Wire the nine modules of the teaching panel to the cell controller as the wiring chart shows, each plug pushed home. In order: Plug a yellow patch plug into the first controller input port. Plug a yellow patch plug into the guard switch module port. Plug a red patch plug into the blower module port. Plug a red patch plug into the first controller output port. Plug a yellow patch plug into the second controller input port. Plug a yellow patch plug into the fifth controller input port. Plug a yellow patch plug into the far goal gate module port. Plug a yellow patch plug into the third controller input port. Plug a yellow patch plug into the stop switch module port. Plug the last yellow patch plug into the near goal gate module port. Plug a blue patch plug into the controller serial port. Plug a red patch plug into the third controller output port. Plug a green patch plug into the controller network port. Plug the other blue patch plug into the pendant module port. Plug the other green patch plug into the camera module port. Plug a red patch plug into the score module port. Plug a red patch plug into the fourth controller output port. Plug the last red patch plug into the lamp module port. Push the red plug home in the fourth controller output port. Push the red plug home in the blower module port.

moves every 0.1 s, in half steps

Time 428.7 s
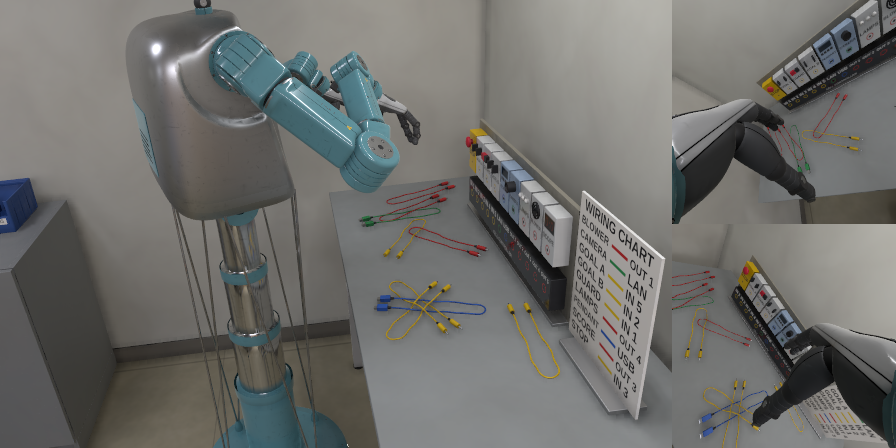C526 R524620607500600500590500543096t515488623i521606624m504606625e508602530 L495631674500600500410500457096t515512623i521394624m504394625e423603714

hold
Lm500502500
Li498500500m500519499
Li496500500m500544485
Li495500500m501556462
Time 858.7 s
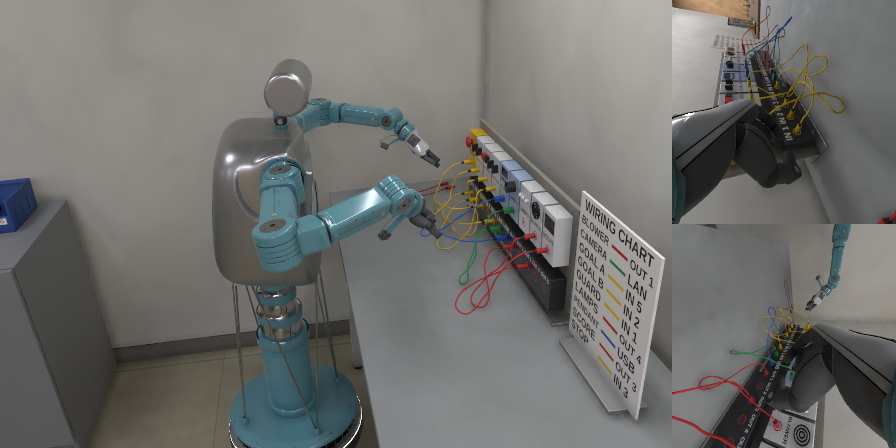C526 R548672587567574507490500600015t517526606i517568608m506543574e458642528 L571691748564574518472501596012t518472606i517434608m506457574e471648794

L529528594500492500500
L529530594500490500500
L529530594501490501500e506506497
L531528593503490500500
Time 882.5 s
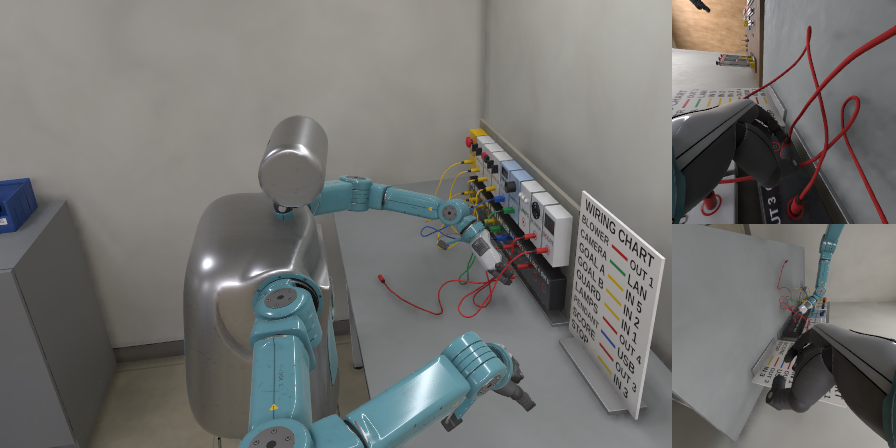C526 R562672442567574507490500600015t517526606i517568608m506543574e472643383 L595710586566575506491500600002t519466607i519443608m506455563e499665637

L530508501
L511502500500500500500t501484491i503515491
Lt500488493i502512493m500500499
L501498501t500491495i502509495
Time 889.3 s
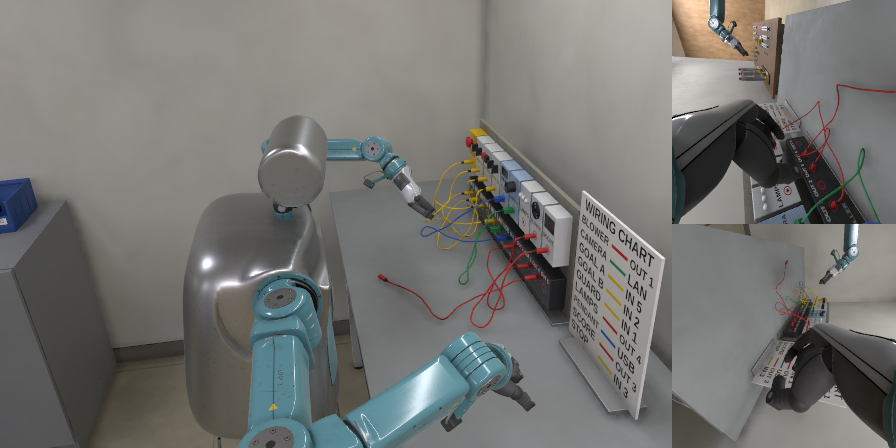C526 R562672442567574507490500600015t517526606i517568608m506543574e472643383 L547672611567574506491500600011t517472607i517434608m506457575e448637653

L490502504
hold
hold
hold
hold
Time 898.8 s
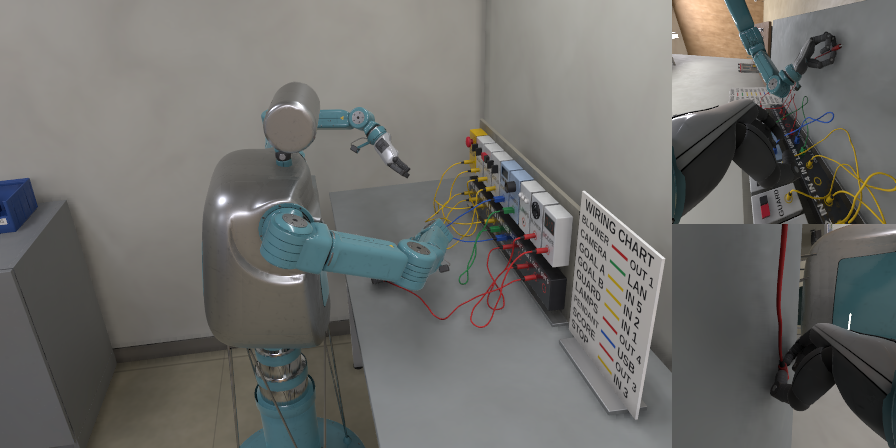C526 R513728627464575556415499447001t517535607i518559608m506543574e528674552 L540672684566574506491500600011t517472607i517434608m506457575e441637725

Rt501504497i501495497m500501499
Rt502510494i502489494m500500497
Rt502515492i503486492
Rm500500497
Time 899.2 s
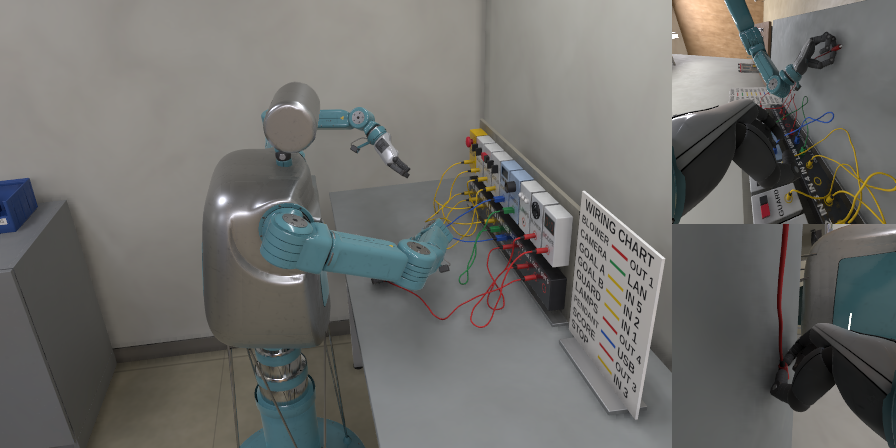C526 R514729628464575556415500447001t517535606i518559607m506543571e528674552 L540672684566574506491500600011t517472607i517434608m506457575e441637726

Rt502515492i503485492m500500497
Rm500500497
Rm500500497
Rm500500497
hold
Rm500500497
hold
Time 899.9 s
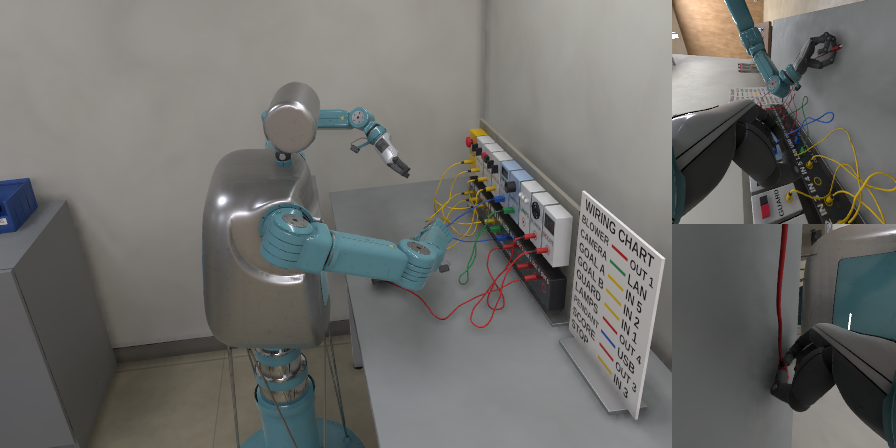C526 R514729627464575556415500447001t517535606i519559607m506543565e528674552 L540672684567574506491500600011t517472607i517434608m506457575e441637725

R500504500
R500490500m500501498
R501472501
R503444500t502513492i502487492m500501499
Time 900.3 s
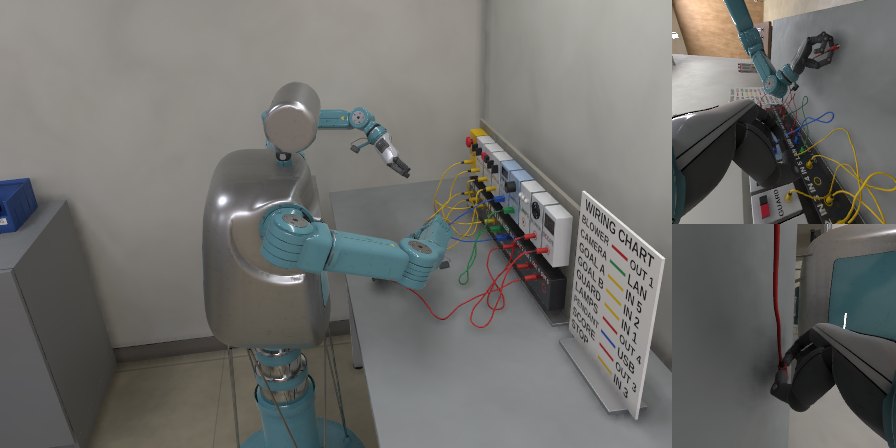C526 R514724628465575556415500447001t517535606i519558608m506544563e529673552 L540672684566574506491500600011t517472607i517434608m506457575e441637726

R504424498500502500500t501509495i501491495m500501499
R513410498500510500500t501506497i499494496e523460475
R523406499500520500500t502506497i497493495e526456467
R533414501501528501500t502506497i500493496e522460460
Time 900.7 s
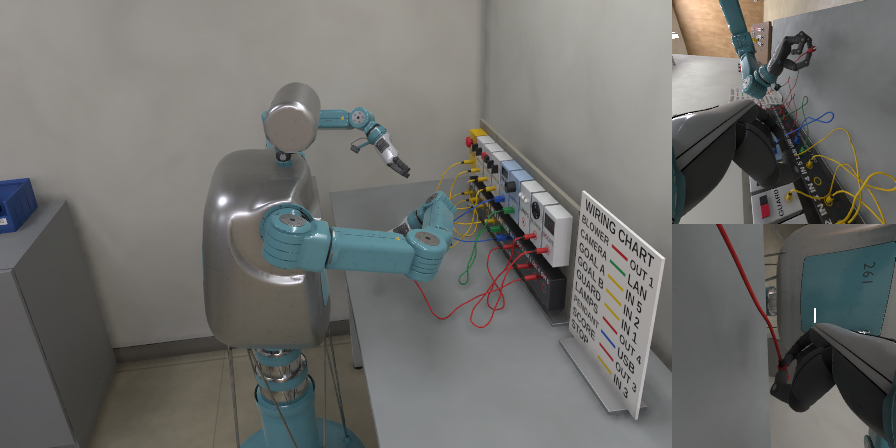C526 R517705628471575560410500456002t518535606i518558607m506545562e534665546 L540672684566574506491500600011t517472607i517434608m506457575e441637725

R540426499501534501500t502508496i502492496
R544434498500536500500t501510495i502491495
R544438498500536500500t500507497i501494497
R542442499501536501500
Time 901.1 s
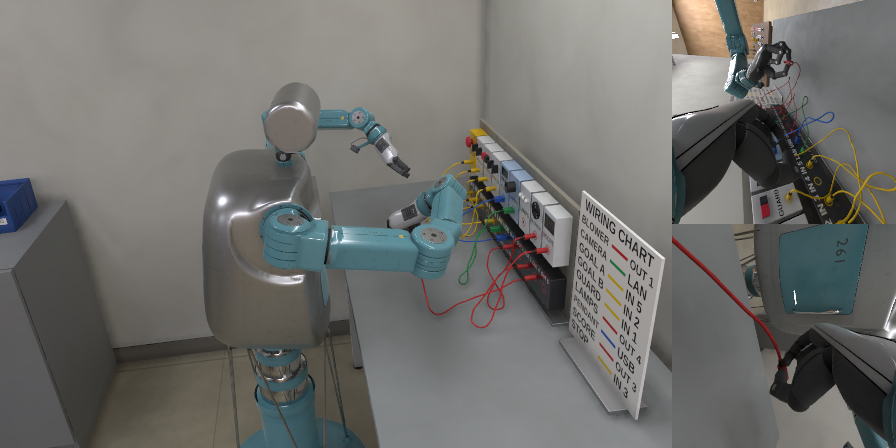C526 R527691627488575565402500482002t518535606i519558607m506545562e537659538 L540672684567574506491500600011t517472607i517434608m506457575e441637725

R541442498501536501500
R542444496500536500500e506466464
R545446496500536500500e505462466
R545452496500536500500e503466467
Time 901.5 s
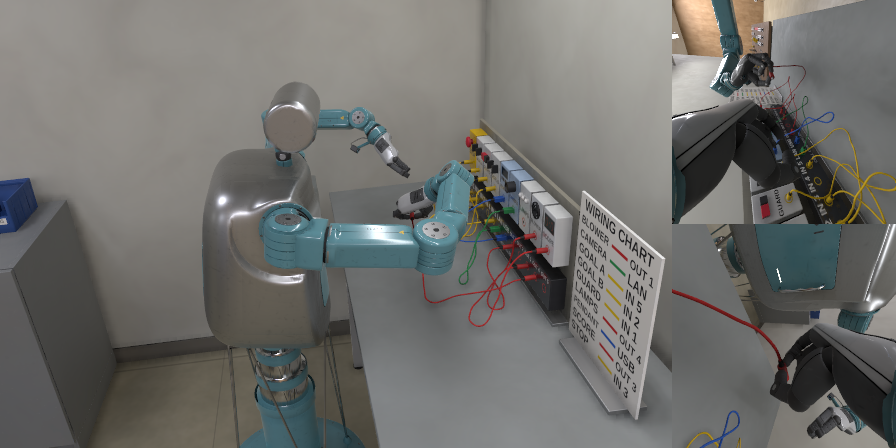C526 R537679627506575566400500509002t518535606i518558608m506545562e538652530 L540672684567574506491500600011t517472607i517434608m506457575e441636725

R545458496500538500500
R547462495500538500500
R547464495501536499500
R547470495501536499500
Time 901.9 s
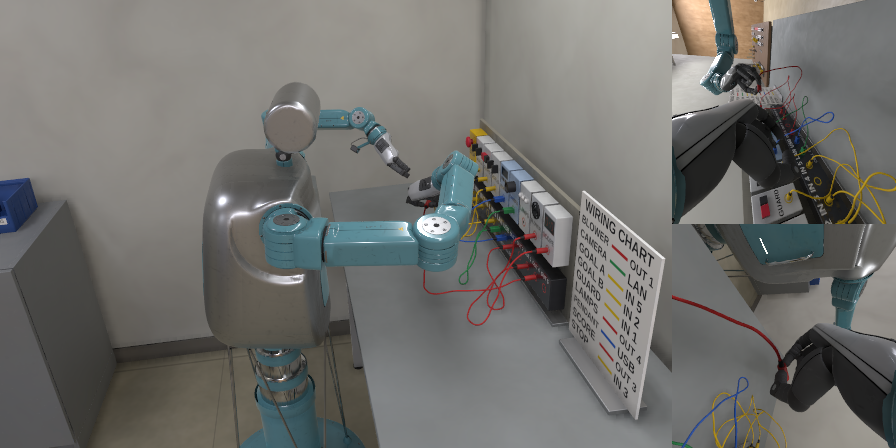C526 R548671625524575562407500536002t518535606i518558608m506545562e538646525 L540672684566574506491500600011t517472607i517434608m506457575e441637725

R548474493500536500500
R549478492500536500500e498472479
R551482490501536499500e498470482
R551486490501536499500
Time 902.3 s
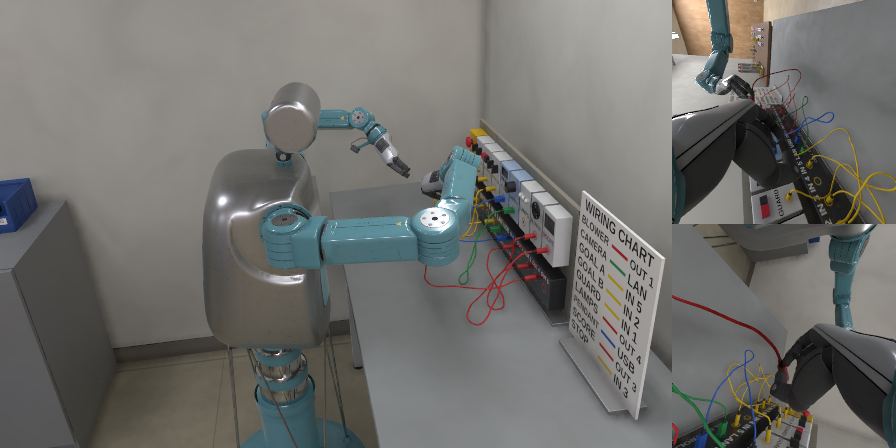C526 R560667623540575554420500559002t518535606i518558608m506545562e538640520 L540672684567574506491500600011t517472607i517434608m506457575e441637725

R551490490500538500500
R551494490500538500500
R551496490500536500500
R551498487500536500500
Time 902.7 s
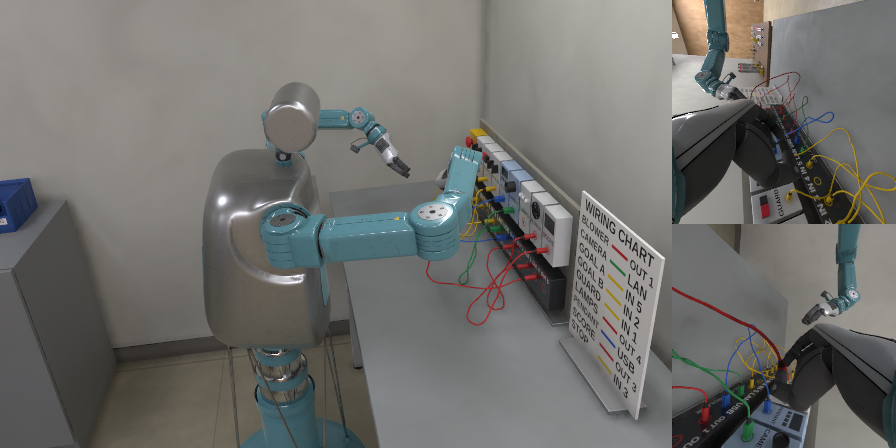C526 R571666621553575541439500579002t518535606i518558608m506545562e537636518 L540672684566574506491500600011t517472607i517434608m506457575e441637725

R552500486501536499500e496470493
R549504486501538499500
R546506486499538499500t501508496i502493496
R544510486499536499500t501509495i502491495
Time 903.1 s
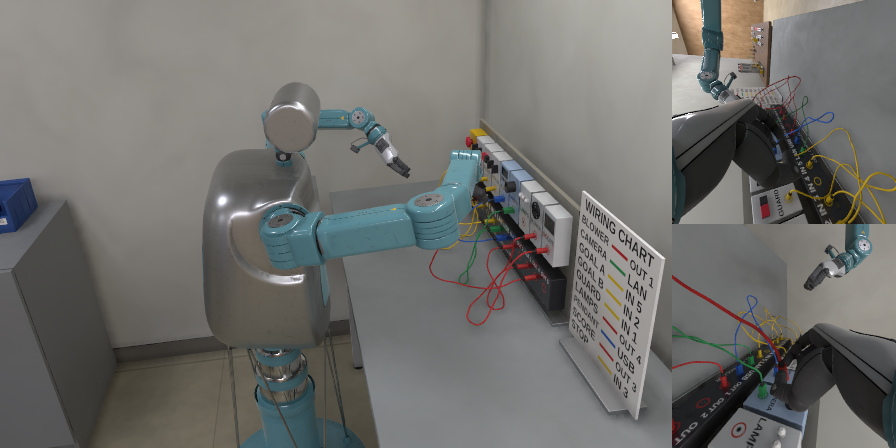C526 R582667617562574524463501593002t518535606i519558608m506545562e536630517 L540672684566574506491500600011t517472607i517434608m506457575e441637725

R538514484500536500500t501511494i502490494
R522530477500536500500t501512493i501489493
R511546474500532500500t501512494i501489494
R521560478500524500500t501507496i502493496e503514500
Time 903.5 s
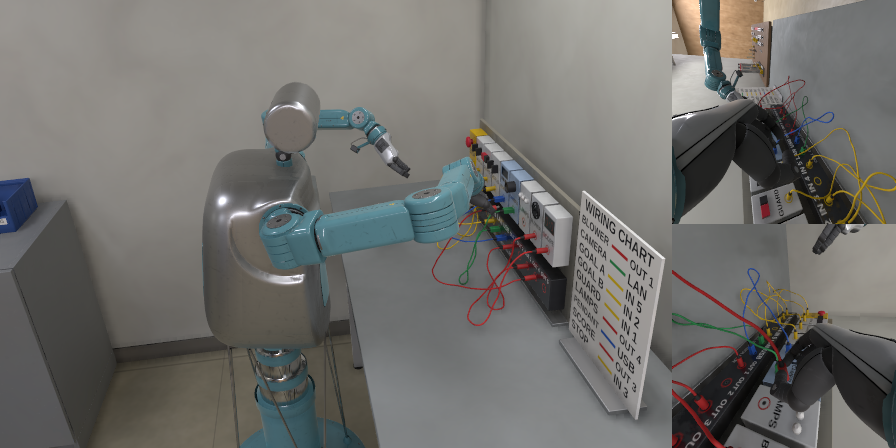C526 R587674611566574509486501599002t518535606i518558608m506545562e536627517 L540672684567574506491500600011t517472607i517434608m506457575e441637725

R539564485500514500500t501508496i502492496e507528510
R547550495500506500500t500507497i501494497e507528515
R542528499e506522517
R526512502e503510514
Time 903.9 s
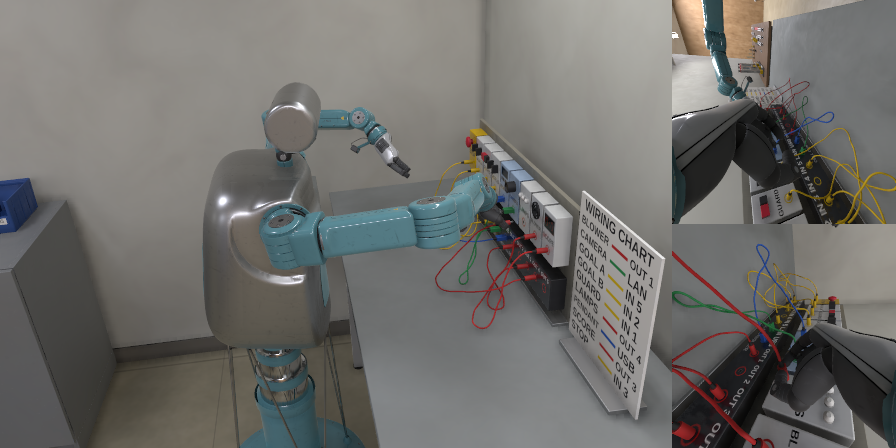C526 R596683610566575506491501600002t517535606i518558608m506545562e537632520 L540672684566574506491500600011t517472607i517434608m506457575e441637725

R510504501t501507496
hold
hold
hold
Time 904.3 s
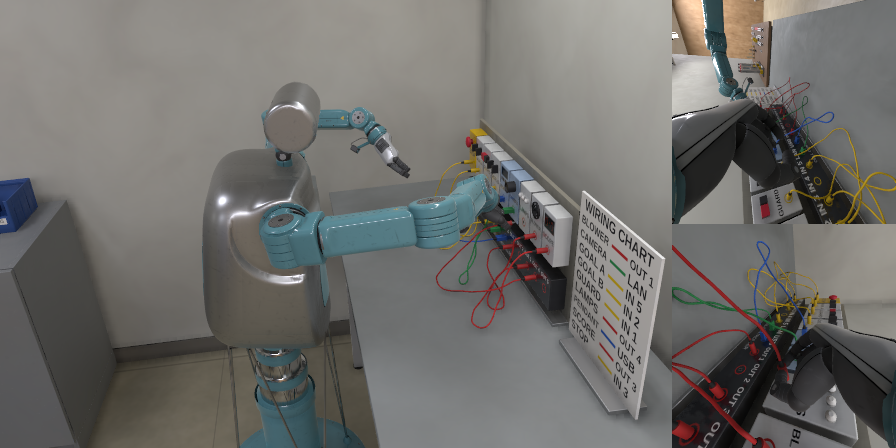C526 R596684610567574506490501600002t518535606i518558608m506545562e537633521 L540672684566574506491500600011t517472607i517434608m506457575e441637725

R511500500500500508500
R521500501500498517500
R521500504500498514500
R517500502i502493496
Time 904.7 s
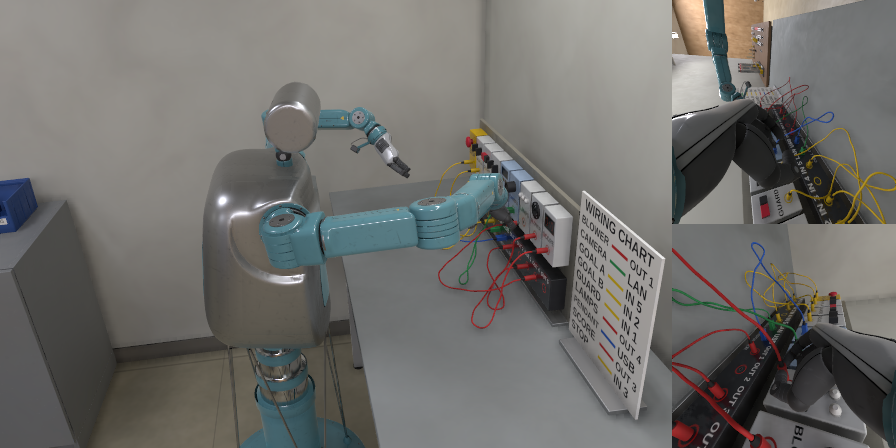C526 R600684611560580507490500599002t518535606i518558608m506545562e538634523 L540672684566575506491500600011t517472607i517434608m506457575e441637725

R514500502i501494496
R513500501
R511500500
R508500500
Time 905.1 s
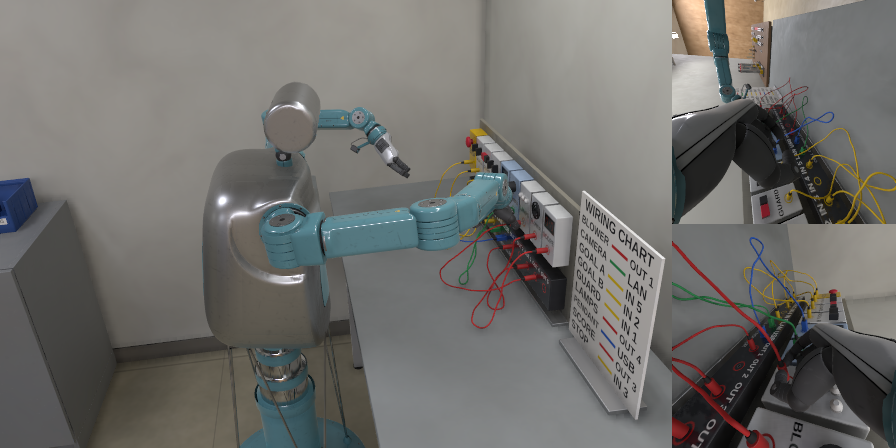C526 R602684611560580507490500599002t518535606i518558607m506545562e538636525 L540672684566574506491500600011t517472607i517434608m506457575e441637725

R507498501
R508500500i501493496
R508500500t500509496i502491496
Rt500511494i502490495
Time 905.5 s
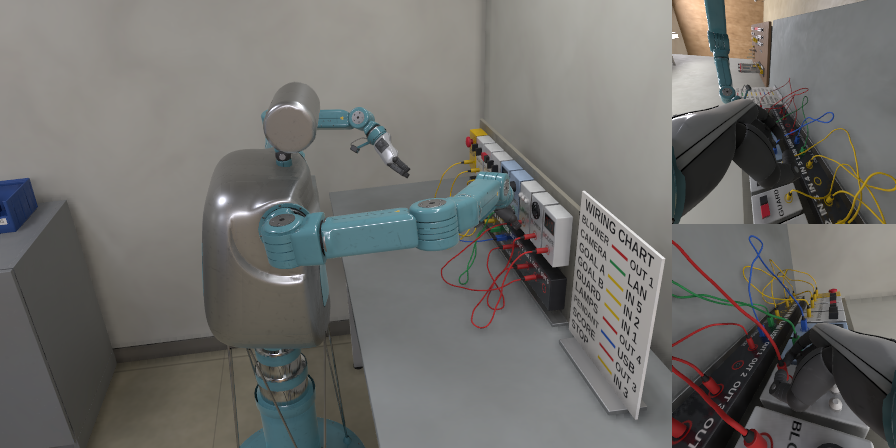C526 R603684611560580507490500599002t519535606i519558607m506545562e538637526 L540672684567574506491500600011t517472607i517434608m506457575e441637725

Rt500512493i502489494
Rt500514492i502487493
Rt501515491i503486492
hold
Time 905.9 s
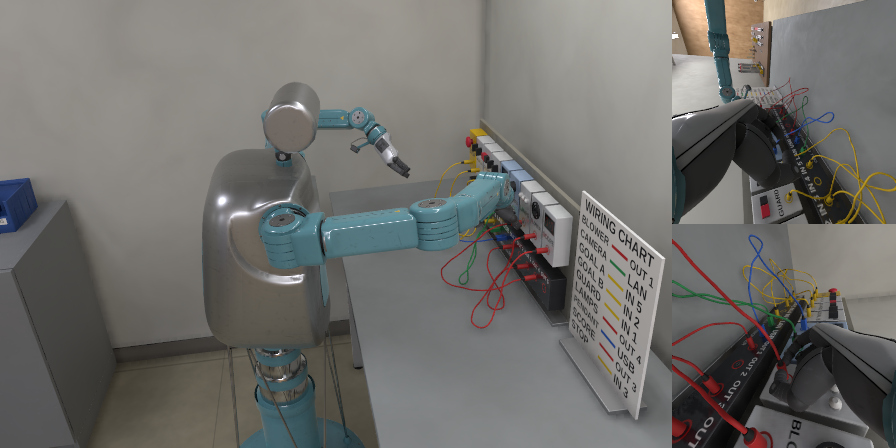C526 R603684611560580507490500599002t519535606i519558607m506545562e538637526 L540672684567574506491500600011t517472607i517434608m506457575e441637725

hold
hold
hold
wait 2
R508500497
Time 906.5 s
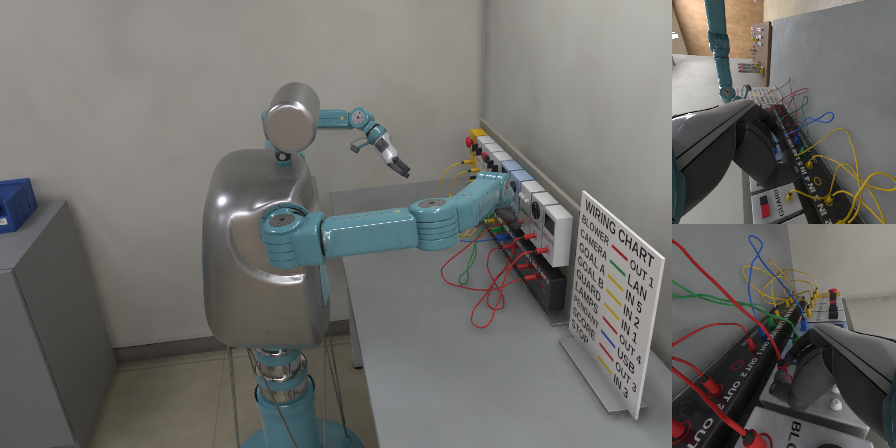C526 R603684611560580507490500599002t519535606i518558607m506545562e538637526 L540672684567574506491500600011t517472607i517434608m506457575e441637726

R513502495
R515502495
R518500495
R521500495
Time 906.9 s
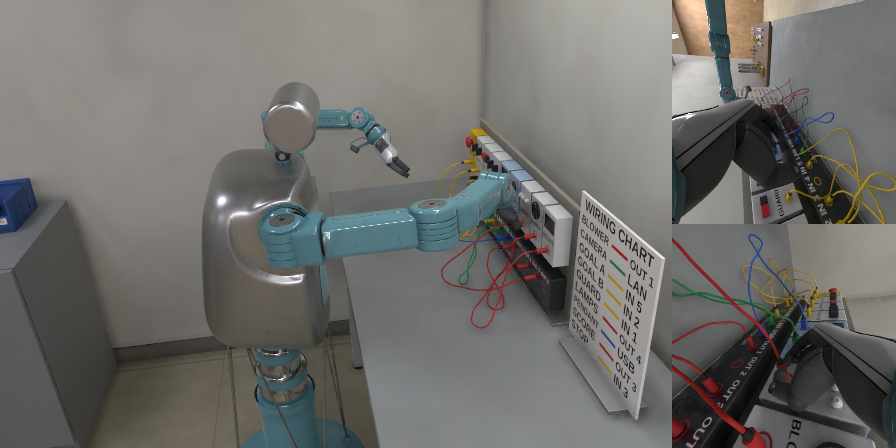C526 R604684611560580507489500599002t520535606i518558607m506545562e538638527 L540672684567574506491500600011t517472607i517434608m506457575e441637726

R521500495
R521500495t498516491
R521500495
R518500495
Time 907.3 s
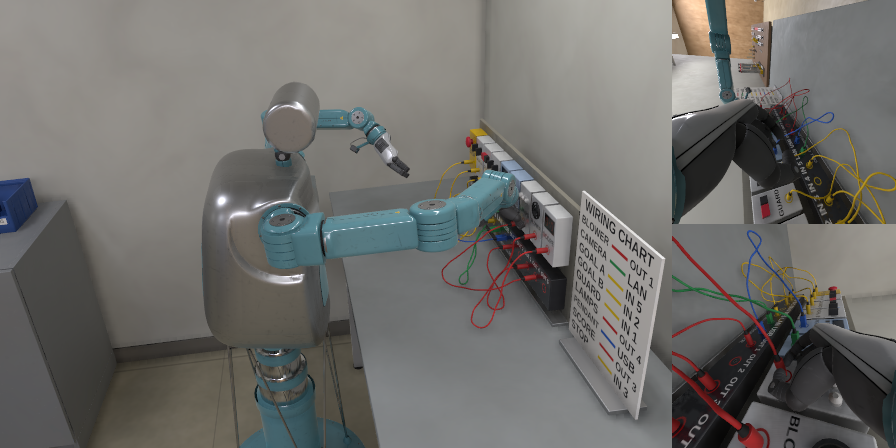C526 R606684611560580507489500599002t521535606i518558607m506545562e539639529 L540672684567574506491500600011t517472607i517434608m506457575e441637726

hold
hold
hold
hold
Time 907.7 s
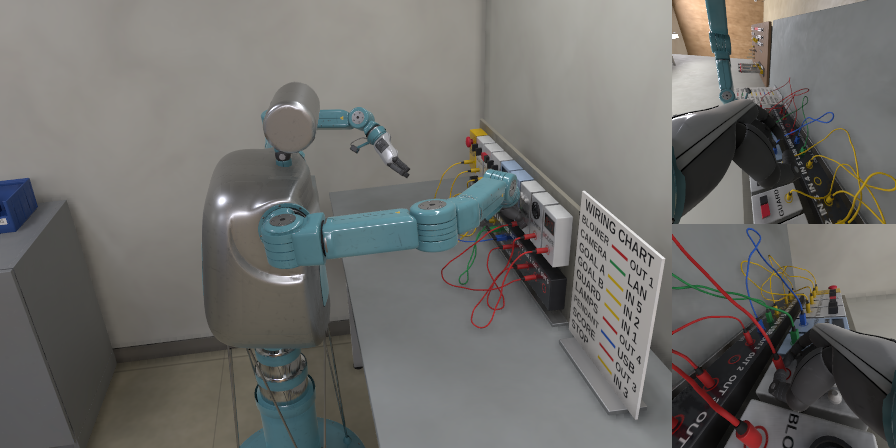C526 R607684611560580507489500599002t519535606i518558607m506545562e539639529 L540672684567574506491500600011t517472607i517434608m506457575e441637725

hold
hold
R506502497
R504500498t498512493i502489494
R503500500t500504498i501496498
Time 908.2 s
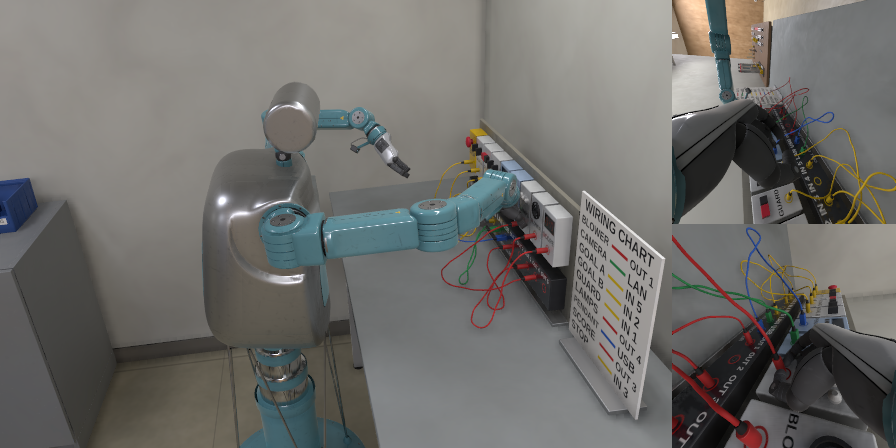C526 R607684611560580507490500599002t519535606i518558607m506545562e539639529 L540672684567574506491500600011t517472607i517434608m506457575e441637725

Rt500499500i500501500
R501500499
Rt500497501i500502500
Rt500496501i499503500
Ri499504500
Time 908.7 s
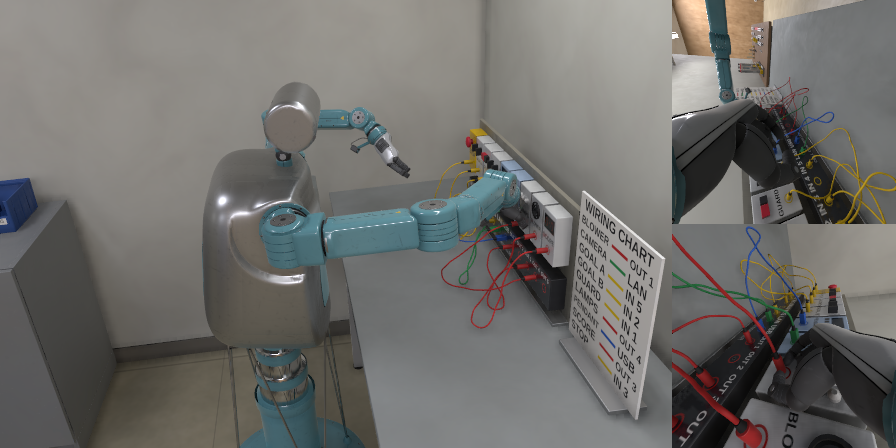C526 R607684611560580506490500599006t519531607i518561607m506545562e539638529 L540672684566574506491500600011t517472607i517434608m506457575e441637725

Rt500498499m500499502
Rt499499499m500499506
hold
Rm500500506
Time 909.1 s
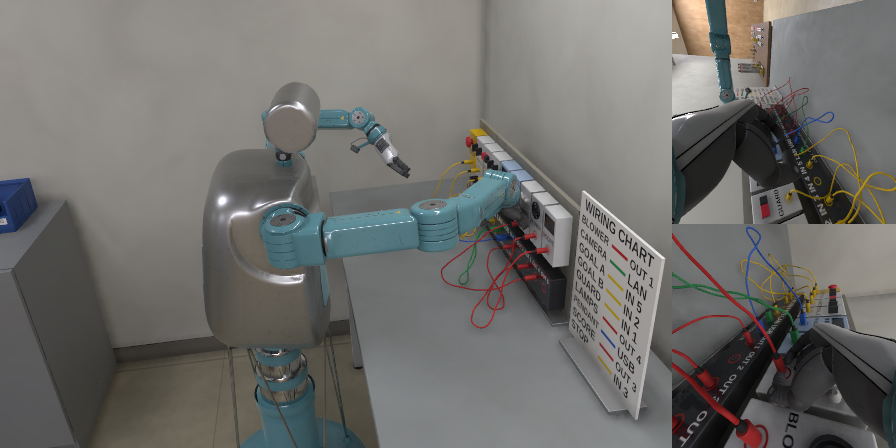C526 R607684611560580506490500599008t519530606i518563607m506544567e539638529 L540672684566574506491500600011t517472607i517434608m506457575e441637725

R497500500t499500500m500500506
R482504499501502493500i500501500m500500505e498478482
R465508497501502487500t499502500i500498500m500500504
R463508495501502487500t500505500i501496500
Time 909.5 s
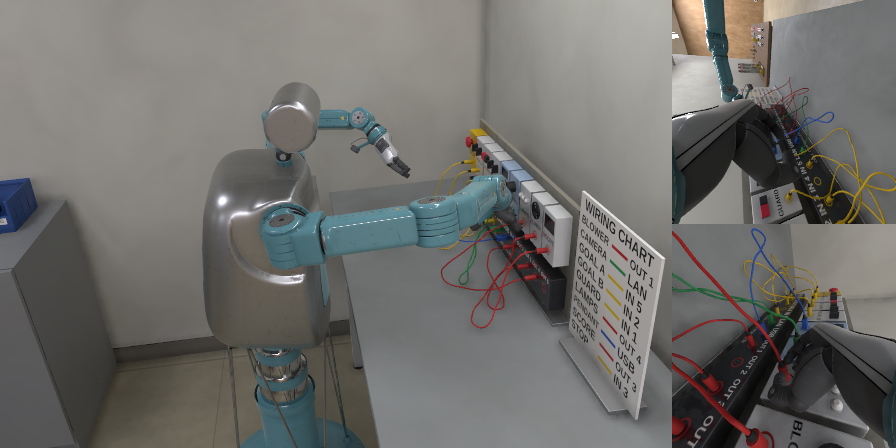C526 R602685611565576506491500600007t518531606i518563607m506544573e538635525 L540672684566574506491500600011t517472607i517434608m506457575e441637726

R473506496500502492500
R486504498i500496500m500500501
Ri500496500
R500500500i500496500
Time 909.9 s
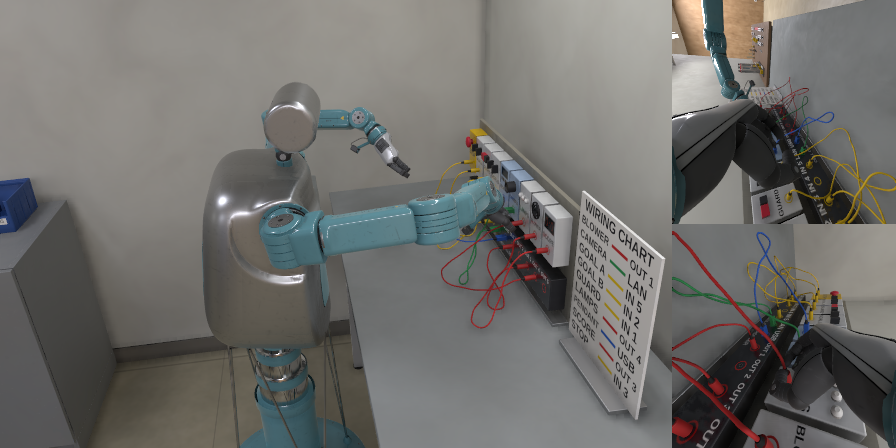C526 R600685610567574505492500600000t518535606i518558608m506544574e538632523 L540672684566574506491500600011t517472607i517434608m506457575e441637725

Rt500502500i501496500
Rt500502500i501496500
R503500500t500503500i501495500
R506498500t500501499i500498499
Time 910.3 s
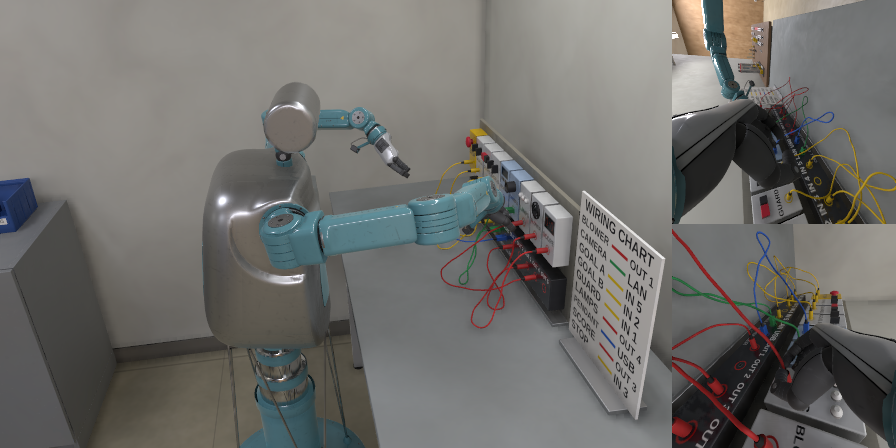C526 R600685610567574506491500600000t518536607i519554608m506544574e538632523 L540672684566574506491500600011t517472607i517434608m506457575e441637725

R507496498t500507496i501493496m500500497
R510496498t501513492i502488492
R513496498t502516491i503485491m500500497
R514498500501500499500m500500497
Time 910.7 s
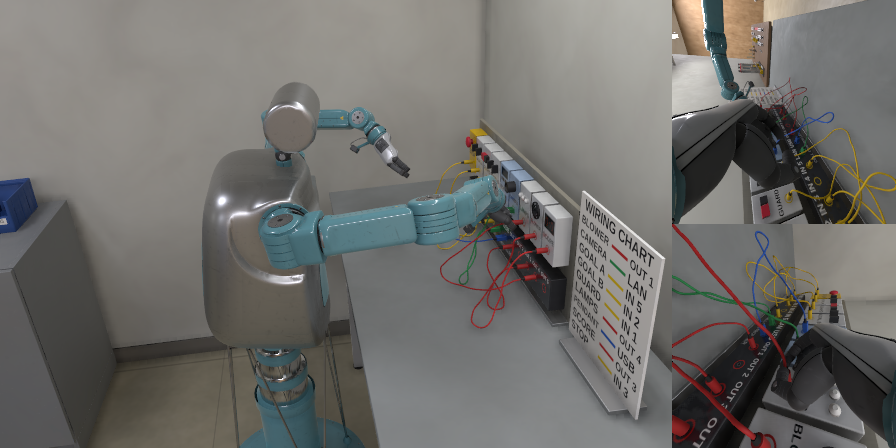C526 R601684610566575506491500600000t518538604i519553606m506544571e538632523 L540672684567574506491500600011t517472607i517434608m506457575e441637725

R517498500m500500497
R520500500t501514493m500500497
R523500497m500500497
R523500497m500500497
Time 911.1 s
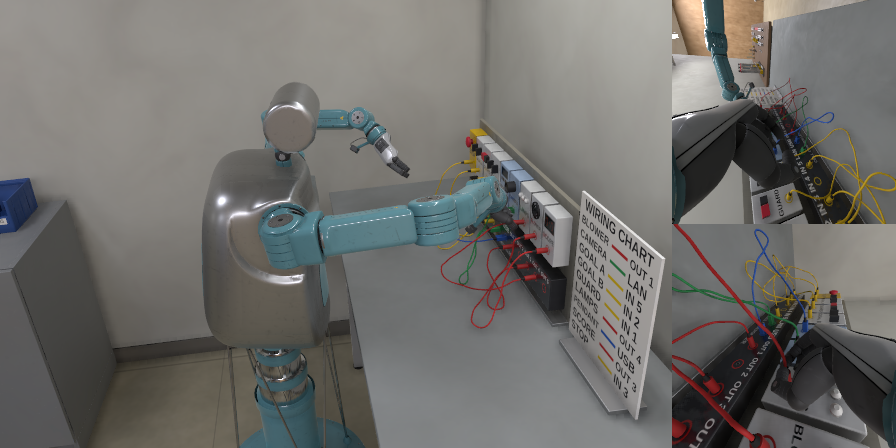C526 R602685611566574506491500600000t519538604i519552606m507544567e538633524 L540672684567574506491500600011t517472607i517434608m506457575e441637725

R523496497
Rm500500497
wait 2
Ri503487493m500501498
hold
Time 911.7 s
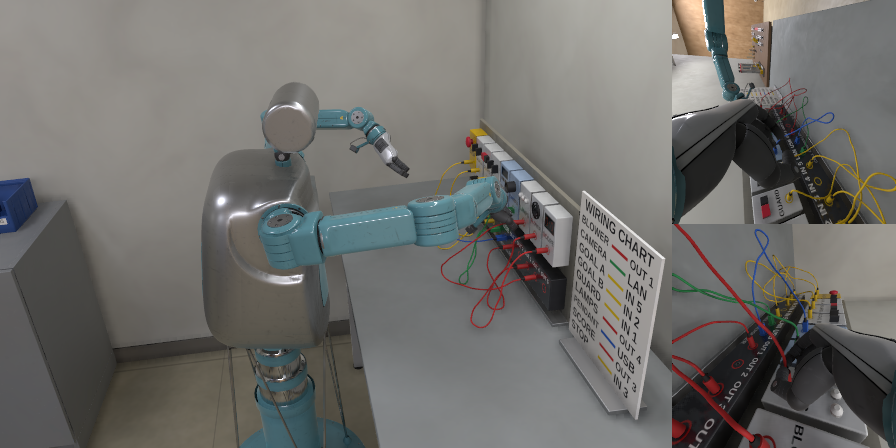C526 R602685611567574507490500600000t519538604i519552606m507544564e538634524 L540672684567574506491500600011t517472607i517434608m506457575e441637725

R517496497t501511496i502491495m500501500
R510498498t499501501i500501499m500500504
R506498500500500500500t499493503i499511502m500500507
R503498500t499490503i498513502m500499509
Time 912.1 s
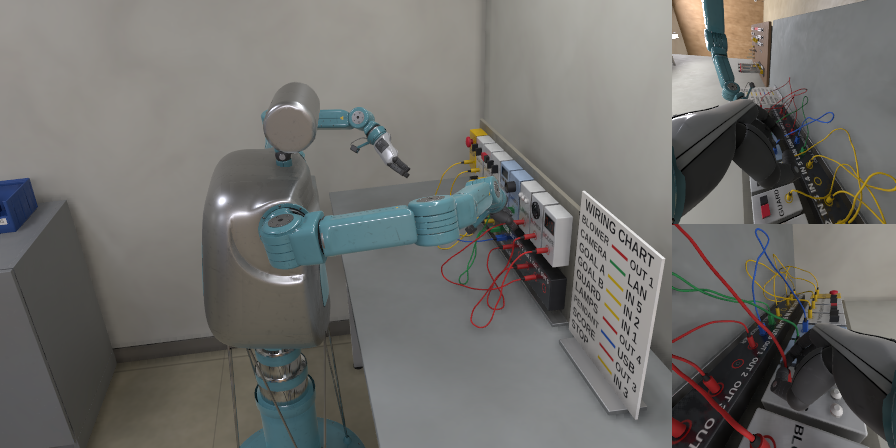C526 R602685611567574507490500600000t519537604i519556606m507545567e538633524 L540672684567574506491500600011t517472607i517434608m506457575e441637725

R490492499t498491501i498513502e497484494
R470484499t499493501i499506501m500499505
R450468497t500497500i500501500
R438456493t500498501i500501500
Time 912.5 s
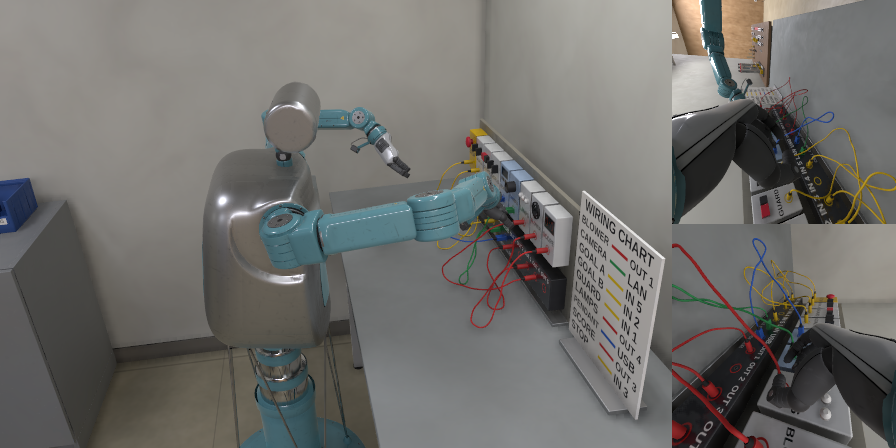C526 R596681611567574507490500600013t518527606i517567608m507543574e537629521 L540672684567574506491500600011t517472607i517434608m506457575e441637726

R434454473t499493501i499506500
R435462449t498490501i499512500
R446476426t498491501e471474417
R460490409t498494500
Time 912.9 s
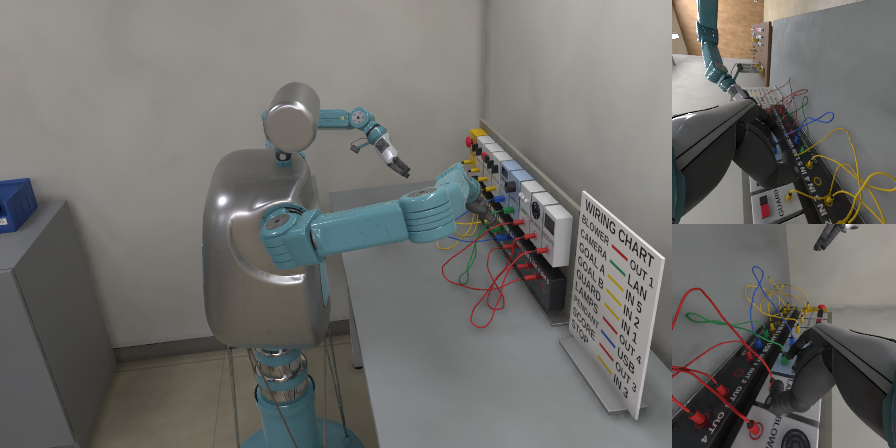C526 R583673601567574507491500600026t516519607i516577608m507543574e532622507 L540672684567574506491500600011t517472607i517434608m506457575e441637725

R468498403t499497500
R471500400t500498499
R471500400
R471500400
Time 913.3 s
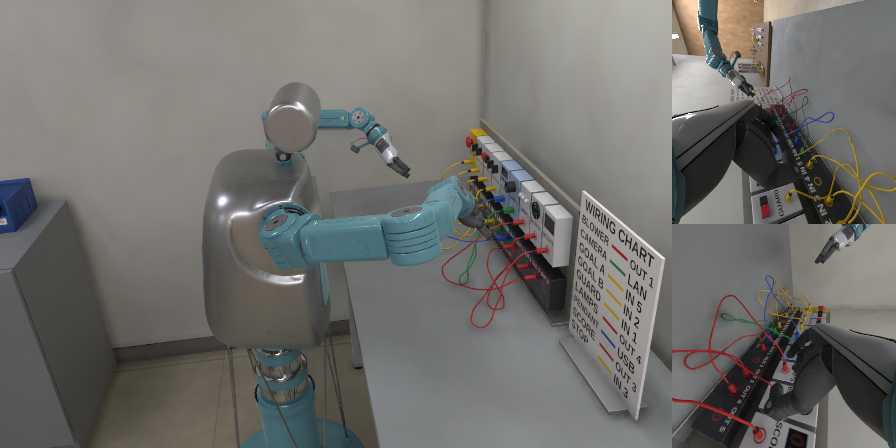C526 R576672580567574507490500600030t516516607i516579608m507543574e522623487 L540672684567574506491500600011t517472607i517434608m506457575e441637725

R472502402e432510418
R472502402e426512424
R471500400
R471500400
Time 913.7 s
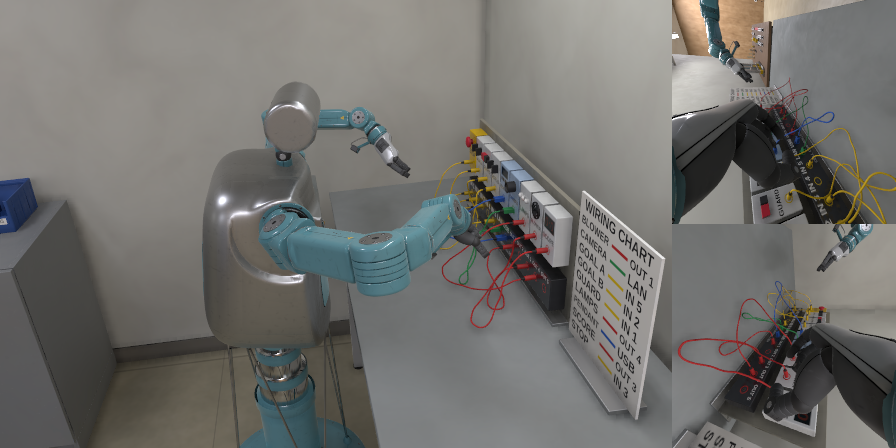C526 R570672559567574507491500600030t516516607i516579608m507543574e506627471 L540672684567574506491500600011t517472607i517434608m506457575e441636726

R471502400
R471502400
R471500400
R471500400
